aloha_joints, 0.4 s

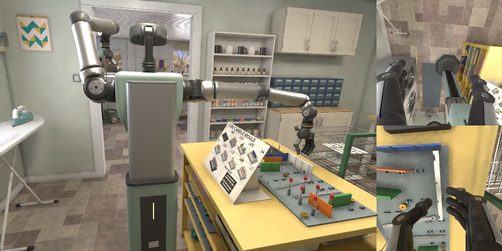R joints 71 102 -117 25 -71 44 108, -8 -884 957, 0 1 -100, 2 -100 -1, 27, tips 0 -23 145, 23 22 147, 0 22 147, -23 22 147. L joints 161 16 -146 84 -84 67 -144, 511 228 1365, 0 0 -100, 0 -100 0, 126, tips 0 76 145, 23 -74 147, 0 -74 147, -23 -74 147. Torso joints 784. Base. Camera -1048 56 1432, 94 -23 -26, -23 -97 3
[2.808, 0.278, -2.554, 1.465, -1.462, 1.162, -2.518, 1.00, 0.000, 0.076, 0.145, 0.023, -0.074, 0.147, 0.000, -0.074, 0.147, -0.023, -0.074, 0.147, 1.238, 1.778, -2.046, 0.431, -1.242, 0.760, 1.891, 0.22, 0.000, -0.023, 0.145, 0.023, 0.022, 0.147, 0.000, 0.022, 0.147, -0.023, 0.022, 0.147, 0.784, 0.000, 0.000, 0.000]

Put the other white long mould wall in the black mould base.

[2.808, 0.278, -2.553, 1.465, -1.463, 1.162, -2.517, 1.00, 0.000, 0.076, 0.145, 0.023, -0.074, 0.147, 0.000, -0.074, 0.147, -0.023, -0.074, 0.147, 1.343, 1.809, -2.157, 0.545, -1.118, 0.700, 2.023, 0.21, 0.000, -0.023, 0.145, 0.023, 0.022, 0.147, 0.000, 0.022, 0.147, -0.023, 0.021, 0.147, 0.784, 0.000, 0.000, 0.000]
